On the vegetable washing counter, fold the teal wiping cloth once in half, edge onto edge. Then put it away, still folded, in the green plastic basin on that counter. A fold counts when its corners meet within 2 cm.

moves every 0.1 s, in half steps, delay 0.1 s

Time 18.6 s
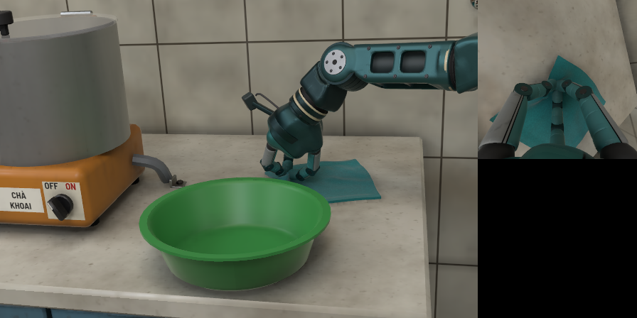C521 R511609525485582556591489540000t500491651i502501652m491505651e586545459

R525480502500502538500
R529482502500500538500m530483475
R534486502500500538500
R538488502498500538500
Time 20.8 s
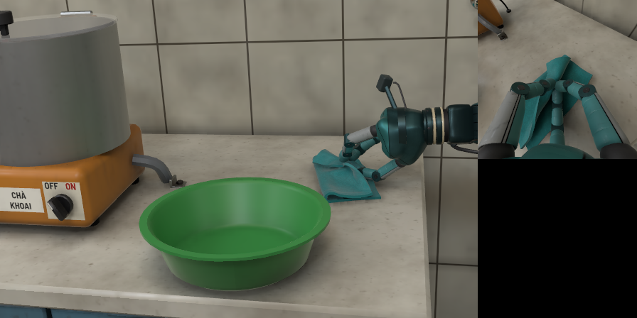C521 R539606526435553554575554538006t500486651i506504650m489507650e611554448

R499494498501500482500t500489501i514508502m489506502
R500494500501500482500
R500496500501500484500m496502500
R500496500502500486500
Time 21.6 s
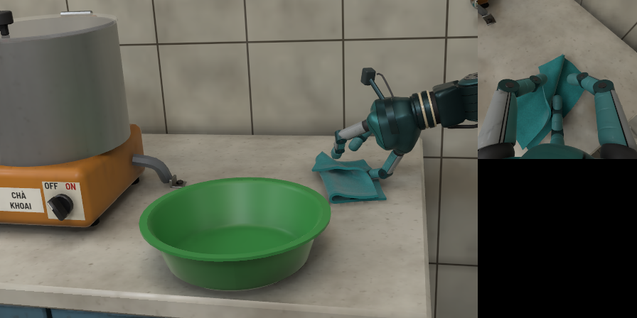C521 R539605526446564554584538539040t500472653i524514653m475514652e612554445

hold
R502498495501500488500t500497500i503501500m498501500
R502496490501500478500t500492500i507504500m493504500
R503492488501500469500t500490500i509505500m492505500
R503492488501500464500
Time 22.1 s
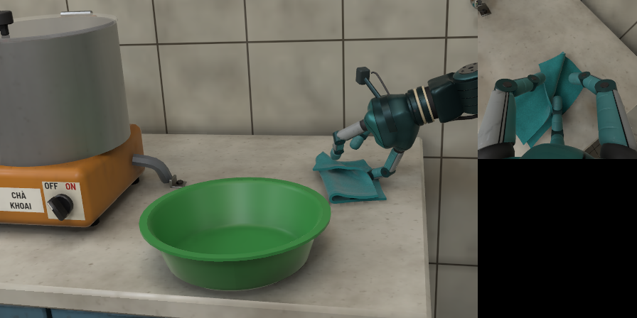C521 R540605525452569555587529539049t500467653i528516653m471516652e612555443

R504492489503500463500
R504494489503500463500
R504496489501500464500
R501498488501500464500
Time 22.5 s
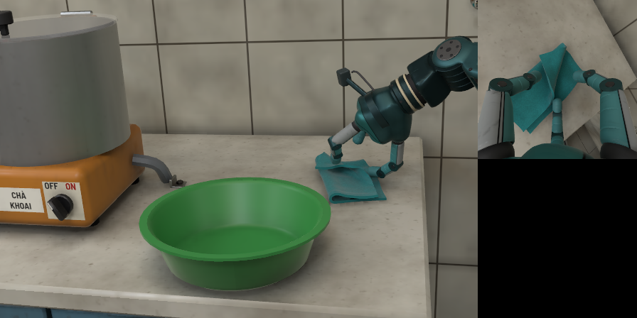C521 R541603523472578556592505539060t500461653i533519653m467519652e611555443

R499500489501500464500
R498504492501500464500
R498504492503502463500
R498508492502500462500
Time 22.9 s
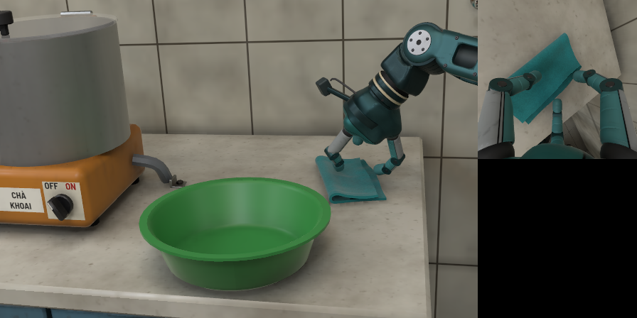C521 R542604520495582557590478539060t500461653i533519653m467519652e605554446

R497508493501500464500
R495506494501500469500
R497504495500500480500
hold
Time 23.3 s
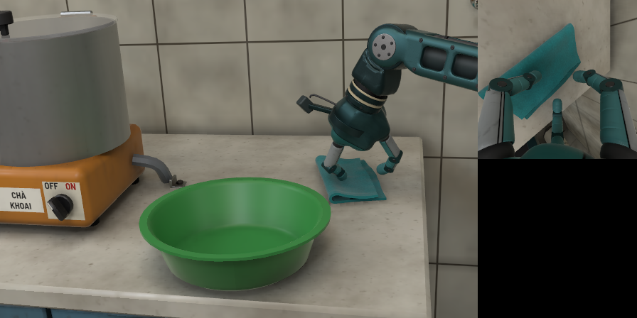C521 R542605519512581558583460539060t500461653i533519653m467519652e600552449

hold
R499496494493500503500t500503500i497498500m502499500
R496494486482502504500t500509500i492495500m507496500
R494492477470502507500t500506500i495497500m505497500
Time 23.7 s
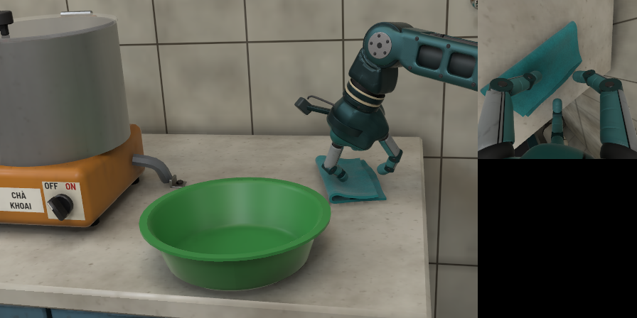C521 R542605518512583555583461540057t500463653i532518653m468519652e599552449

R490490469462502509500t500508498i490494497m510494497
R490486465457502511500t500503500i498499500m501499500
R489486463454502510500t500504500i497498500m503498500
R492488464454502510500t500501500i499500500m500500501
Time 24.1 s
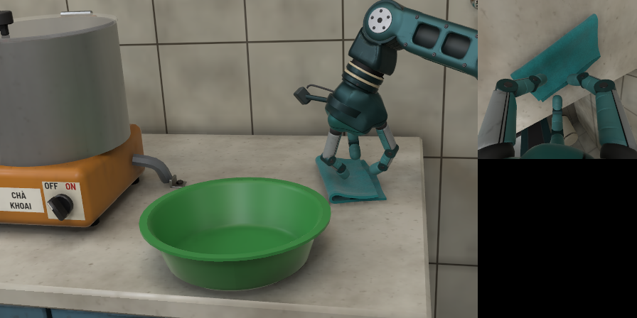C521 R539603510506596527586481548040t500472652i524514652m475515652e596550455

R491490467458502509500t500511496i485491494m514492495
R492492473466502507500t500501500i499499500m501500500
R495494480475502507500t500502499i497498499m503498499
R498496490486500504500t500496502i506504503m495503503
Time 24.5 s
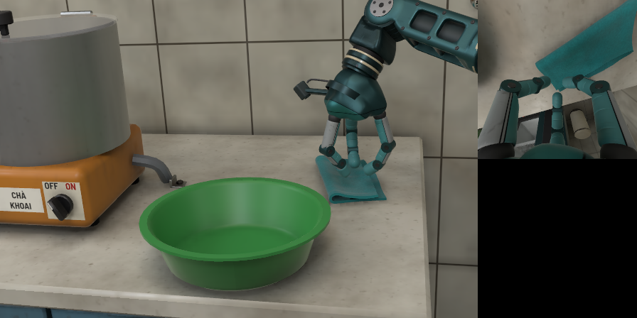C521 R538601504501600504587497549027t500477651i518510650m481511650e595548459

hold
hold
hold
R501512497
R505524496
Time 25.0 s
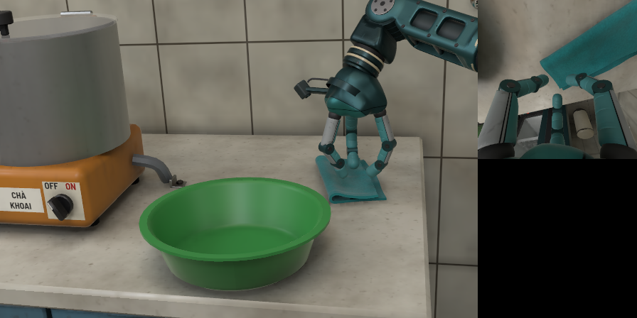C521 R537601503500600500587500549035t500474652i522513652m477513653e595548461

R506534495
R505536496
R504534498
R502528499
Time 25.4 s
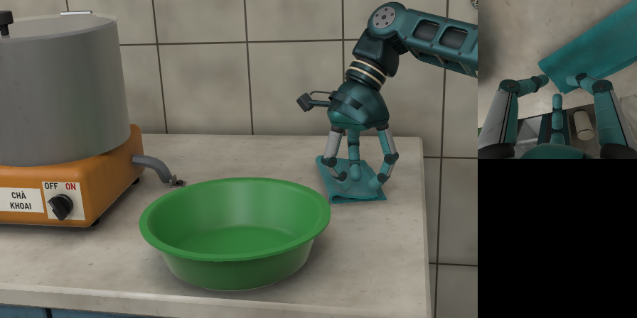C521 R538607502500600500587500549035t500474652i522513652m477513653e595548460

R500516500
hold
hold
R500502500
R500504500
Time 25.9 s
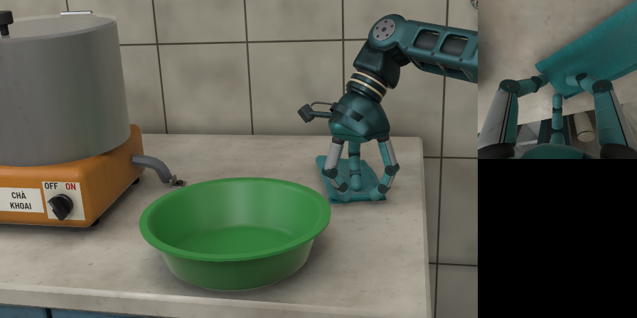C521 R539611502500600500587500549035t500474652i522513652m477513653e596548460

R500506500
R500508500
hold
Ri502501501
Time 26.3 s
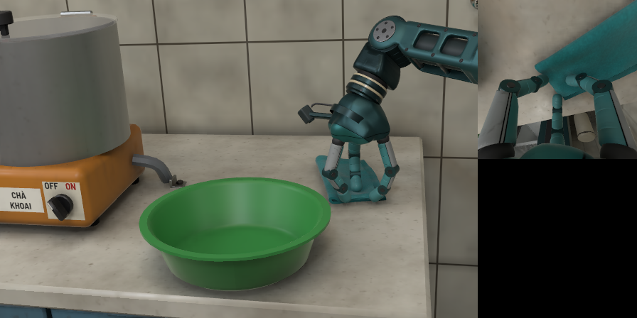C521 R538611502500600500587500549035t500474652i522513652m477513653e595548460

R499506498
Rt500499501
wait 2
Ri503502501
Rt500503500i500500501m503498500
Rt500506500i497498501m505497500
R502508499
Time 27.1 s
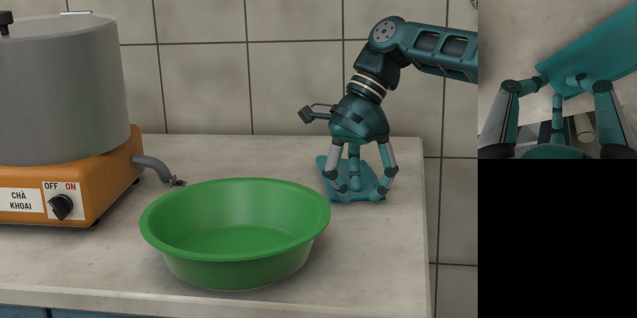C521 R538611502500600501587500549032t500476653i522512652m479512653e595548460

Rt500506500i497498501m505497500
Rt500506500i497498501m505497500
Rt500506500i497498501m505497500
Rt500506500i497498501m505497500
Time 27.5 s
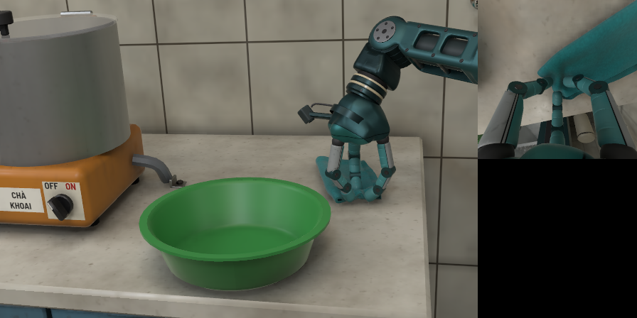C521 R538612502500600501587500549019t500484653i517510652m484509653e595548460

Rt500506500i497498501m505497500
Rt500506499i496498500m506497499
Rt500507499i501500500m506496499
R500508496t500507499m507496499
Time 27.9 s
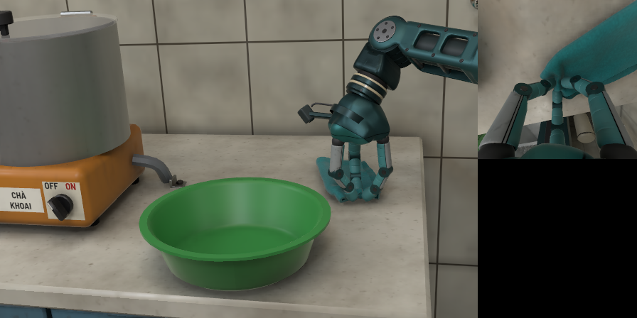C521 R538611502500600501587500549011t500489653i514508652m488507654e595548460

Rt500507496i494496497m509495495
Rt500518490i480488489m522487485
Rt500527482i469482478m532481473
Rt500529480i468482475m535480470
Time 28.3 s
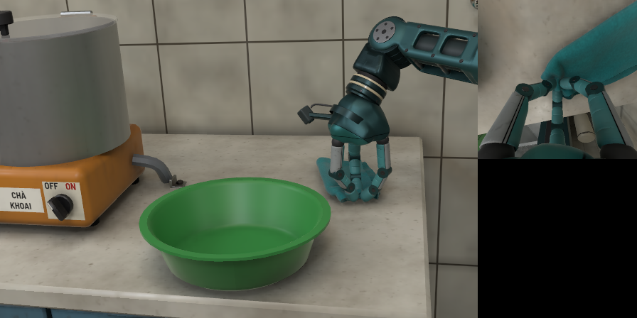C521 R538612502500600501587500549006t500491653i512507651m490506653e595548460

Ri470482476
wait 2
R496490502
R489472505497502499500
R478448510500504500500
R472430511500506500500m533481471
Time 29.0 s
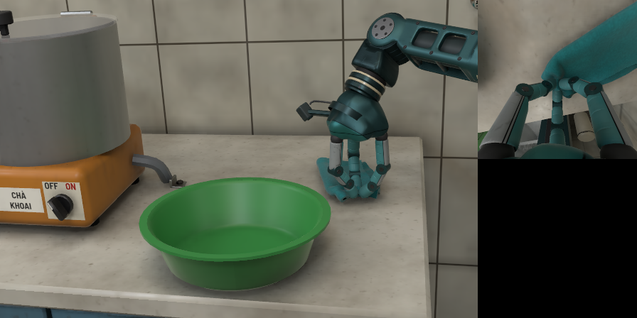C521 R537609502500600500587500549005t500491653i511506650m491505653e595548460

R470418512500506500500
R468416512499506498500
R466420512499506498500
R460422510499506498500
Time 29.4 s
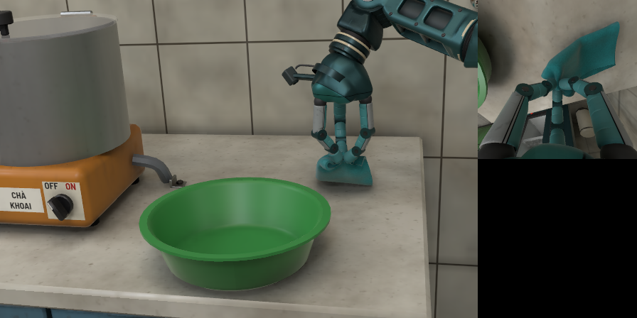C521 R531594505500600500589500545005t500491653i511506650m491505653e590545464

R452426505498508501500
R443430500498508501500
R432438492500510500500
R423446487500512500500
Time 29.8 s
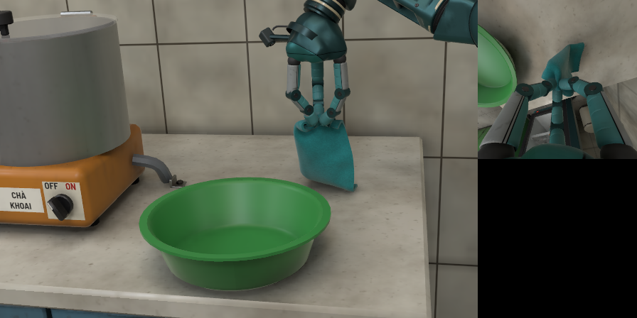C521 R522578506500600499591500541005t500491653i510506650m491505653e582540469

R418456481500514500500
R420462480500512500500
R436472481500508500500
R457480487501506502500
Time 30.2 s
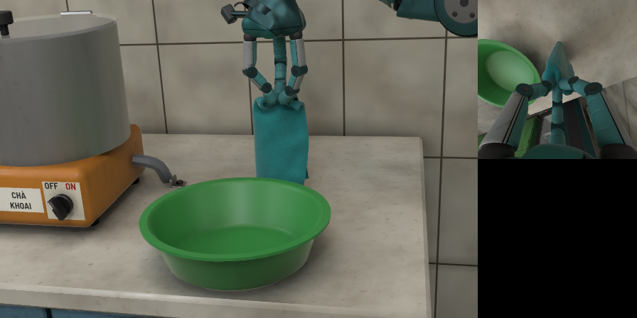C521 R506568502501600499594499533004t500491653i510506650m491505653e571532470

R477490493501504502500
hold
hold
hold
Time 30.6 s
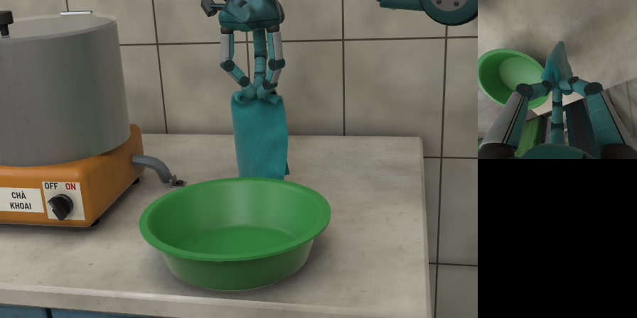C521 R499566501501600499595500530004t500491653i510506650m491505653e567529470

hold
hold
hold
hold
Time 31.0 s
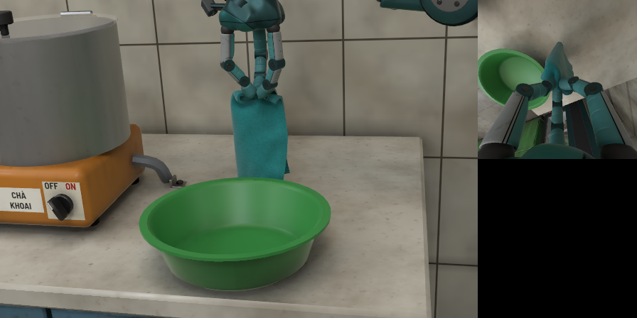C521 R499566501500600499595500530004t500491653i510506650m491505653e567529470

hold
hold
hold
hold
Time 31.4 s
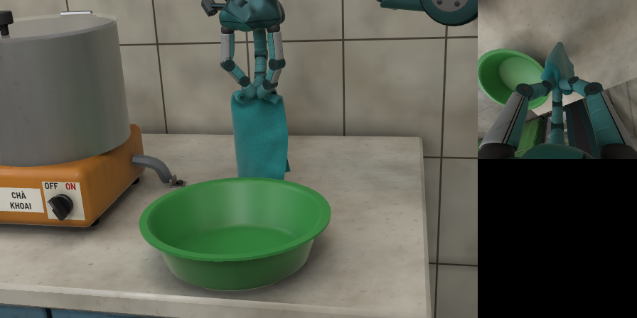C521 R500566501500600499595500530004t500491653i510506650m491505653e567529470

hold
hold
hold
hold
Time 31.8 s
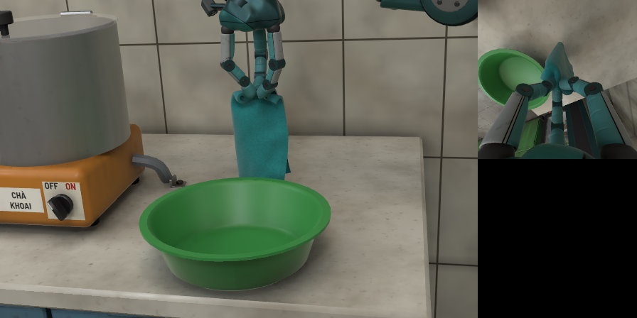C521 R500566501500600499595500530004t500491653i510506650m491505653e567529470

hold
hold
R496500482
R493500461
